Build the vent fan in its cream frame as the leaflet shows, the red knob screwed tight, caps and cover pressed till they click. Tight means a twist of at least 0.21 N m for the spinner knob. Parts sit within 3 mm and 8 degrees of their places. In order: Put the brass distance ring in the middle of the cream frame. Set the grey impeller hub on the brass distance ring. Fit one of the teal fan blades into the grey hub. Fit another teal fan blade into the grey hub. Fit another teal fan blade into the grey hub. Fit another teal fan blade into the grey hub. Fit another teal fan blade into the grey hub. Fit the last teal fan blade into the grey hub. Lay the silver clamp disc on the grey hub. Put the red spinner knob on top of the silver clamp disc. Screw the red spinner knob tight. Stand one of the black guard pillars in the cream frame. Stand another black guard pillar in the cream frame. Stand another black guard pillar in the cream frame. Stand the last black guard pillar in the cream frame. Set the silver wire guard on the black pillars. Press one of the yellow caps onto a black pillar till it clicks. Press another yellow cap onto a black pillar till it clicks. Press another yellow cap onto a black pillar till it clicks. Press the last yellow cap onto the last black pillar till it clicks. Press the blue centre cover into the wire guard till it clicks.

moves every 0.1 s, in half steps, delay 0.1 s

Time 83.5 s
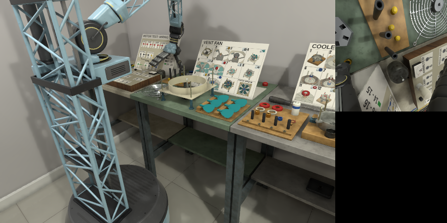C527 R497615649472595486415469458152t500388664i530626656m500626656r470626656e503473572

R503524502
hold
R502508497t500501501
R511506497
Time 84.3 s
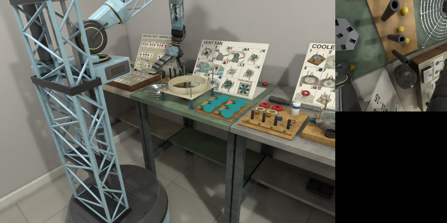C527 R502620649474596487414471458152t500388664i530626656m500626656r470626656e505476573

R534498496t500501500
R531498499t500499499
R524500498t500497498
hold
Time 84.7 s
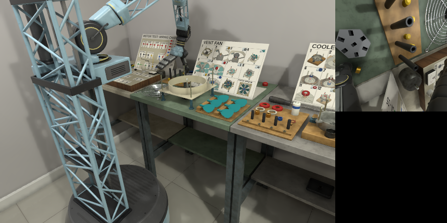C527 R508620648472595487415469458152t500391666i530626656m500626656r470626656e507479572

R505498498
R500484500
R500470500
R500462500
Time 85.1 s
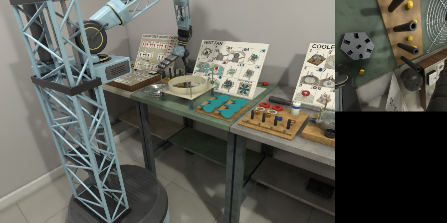C527 R510619648472595486415469458152t500389665i530626656m500626656r470626656e508479571

R500466500
R500480500
hold
hold
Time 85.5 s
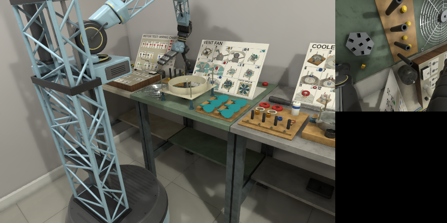C527 R510613648472595487414469458152t500389665i530626656m500626656r470626656e506475569

hold
R480504503
R460508505
R450512507
R459514504
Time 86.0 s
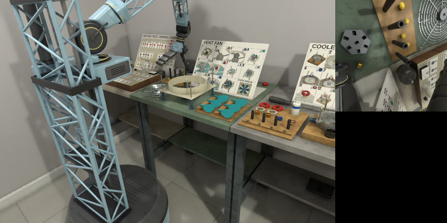C527 R507614648472595486415469458152t500389665i530626656m500626656r470626656e505475570

R476520502
R490522501
R497516501
hold
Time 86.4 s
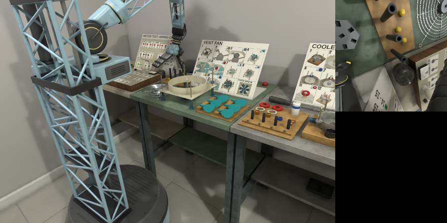C527 R501617649473595487414469458152t500388664i530626656m500626656r470626656e504475573

R505504498t500501500
R514502499t500502501
R519502499t500502501
R517500498t500502501
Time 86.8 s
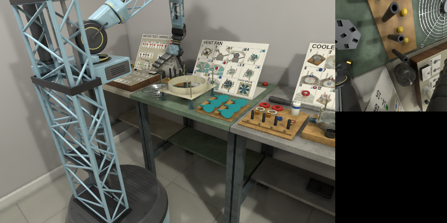C527 R502617650474596487414471458152t500388664i530626656m500626656r470626656e504475573

R514500499
R515500502t500502502
Rt500500501
R503498499
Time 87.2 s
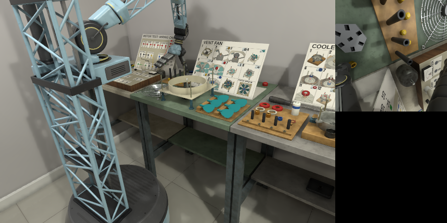C527 R505617650473595487414470458152t500390665i530626656m500626656r470626656e505477572

R489490499t500499500
R479482497t500499499
R467486498
R463496497
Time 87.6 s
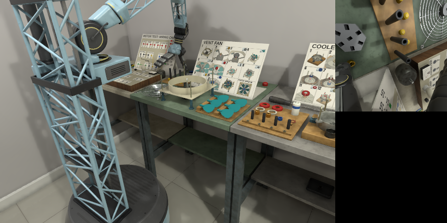C527 R504616649472595487415469458152t500389665i530626656m500626656r470626656e505475572

R473500499
hold
hold
hold
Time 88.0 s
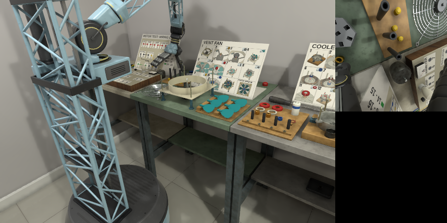C527 R498615649472595486414469458152t500389664i530626656m500626656r470626656e503473572

R515506502
R527512501
R531518501
R522520501
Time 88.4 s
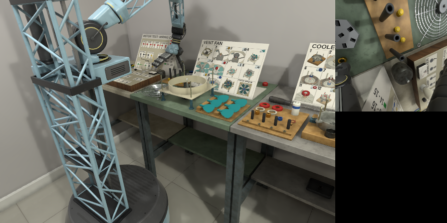C527 R501616649472595486415469458152t500389664i530626656m500626656r470626656e504475572

R511520501
R504518500
R501512498
R501510498t500501501
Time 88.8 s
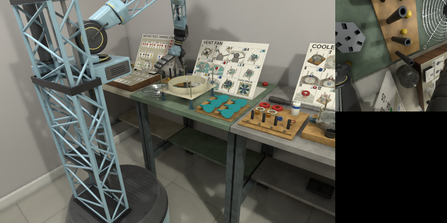C527 R504619650473595487414470458152t500388664i530626656m500626656r470626656e505477573

R512508500t500502502
R521508503t500503502
R530508503
R529508502
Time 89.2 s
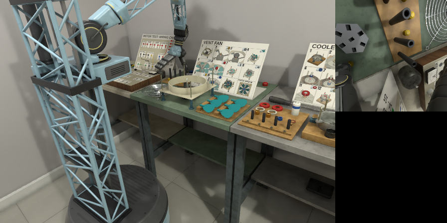C527 R506619650475596488414472457152t500389665i530626656m500626656r470626656e506478573

R527506501
R521502503t500501500
R515500502t500499499
R506496501t500498499
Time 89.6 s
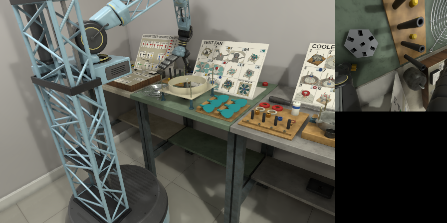C527 R512621650473595487414470458152t500391665i530626656m500626656r470626656e508482573

R500486500
R497474501
R489470499
R483474497
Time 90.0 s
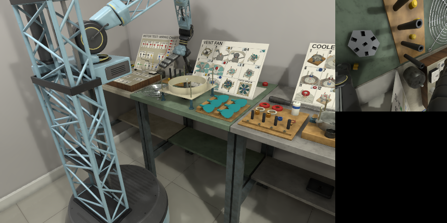C527 R513618650472595486415469458152t500389664i530626656m500626656r470626656e508481572

R475486495
R475496495
R483500497
hold
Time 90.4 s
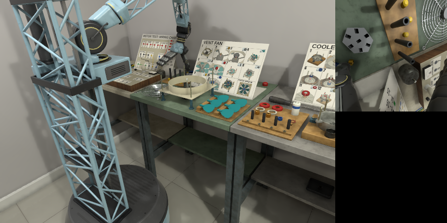C527 R508615650472595487414469458152t500389664i530626656m500626656r470626656e506477571

hold
hold
R500506500
R500512500
R500518500
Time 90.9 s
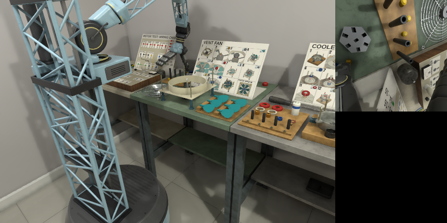C527 R507615650472595487415469458152t500389664i530626656m500626656r470626656e506477572

R500516500
R500510500
hold
R506506501t500501501
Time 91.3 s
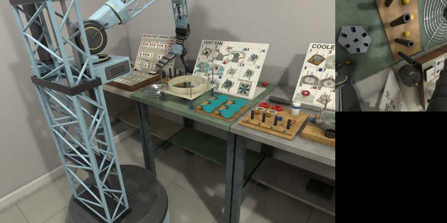C527 R508617650474596487414471458152t500388664i530626656m500626656r470626656e506477572

R511502501t500502501
R515502502t500503501
R515502502
R514502503
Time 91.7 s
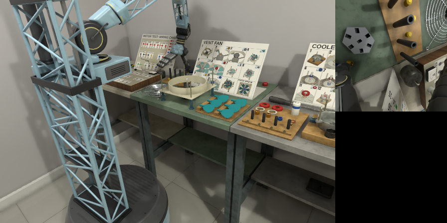C527 R510617650474596487414471458152t500389664i530626656m500626656r470626656e506478572

R514502503t500501502
hold
R503498499
R497484501t500500501
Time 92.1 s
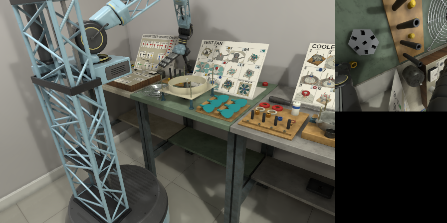C527 R512618651473595487414469458152t500389665i530626656m500626656r470626656e507480572

R496472500
R496468500t500500499
R497470498t500498498
R497482498t500498498
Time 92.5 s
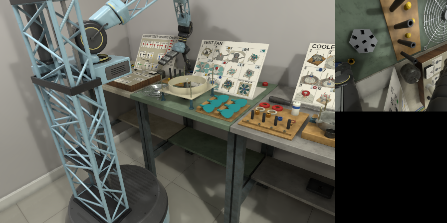C527 R512613651472595487414469458152t500389666i530626656m500626656r470626656e506477571

R498492499t500499499
hold
hold
R505490487500530500500t500521512i500499501m500463523r500499501
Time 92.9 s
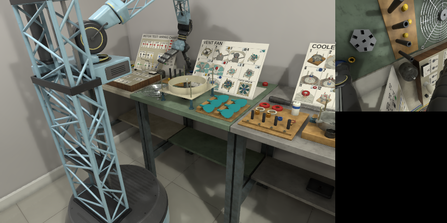C527 R511611651472595487415469458152t500388664i530626656m500626656r470626656e506476571

R514478476501558498500t500525512m500459523
R521468463499576497500t500525509m500463516
R519468462499580497500t500518504m500480504
R518470464500582496500t500511501m500487500
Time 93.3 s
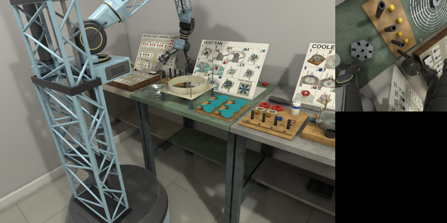C527 R513607647471595496405470489152t500410675i530625656m500588678r470625656e505469564

R519470462498582495500t500507500m500489500
R518470464498582495500t500504500m500490500
R518474469497580494500t500504500m500490500
R518478471495580493500t500505500m500489500
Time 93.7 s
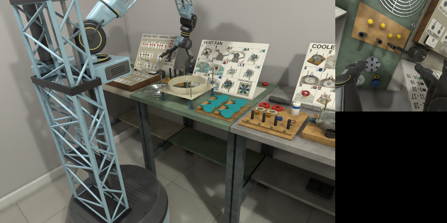C527 R517601640476596511414474544126t500422676i530625656m500571678r470625656e499455556

R515482477492580493500t500507499m500489500
R512486482491580495500t500509499m500489500
R514490487490580497500t500510499m500489500
R514496492490580497500t500509500m500489500
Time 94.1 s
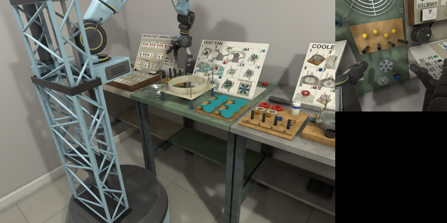C527 R521597635489598517452479585105t500429676i530625656m500558678r470625656e487444557

R513500498489580499500t500509500m500489495
R511504504489580499500t500510500m500489490
R511506509488580500500t500510500m500489486
R510512515490580501500t500510500m500490487
